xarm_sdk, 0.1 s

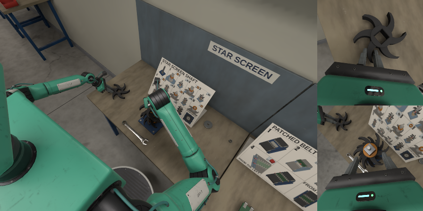R 521 21 274, 35 37 -86, 73 -68 0, 72. L 571 465 16, 44 -33 -84, -61 -80 0, 20. Base. Camera 147 -255 956, 46 30 -83, 57 -82 2
right.set_servo_cartesian([521.1, 21.1, 273.7, 179.9, -30.6, 47.1])
right.set_gripper_position(556)
left.set_servo_cartesian([570.6, 465.3, 16.4, -179.9, -33.3, -37.3])
left.set_gripper_position(157)
base.move(0.0, 0.0, 0.0)

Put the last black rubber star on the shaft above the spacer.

right.set_servo_cartesian([525.1, -0.6, 267.6, 179.6, -31.0, 45.8])
right.set_gripper_position(602)
left.set_servo_cartesian([570.6, 463.0, 37.7, -179.9, -33.4, -37.3])
left.set_gripper_position(1)
base.move(-0.2, 0.0, 0.0)
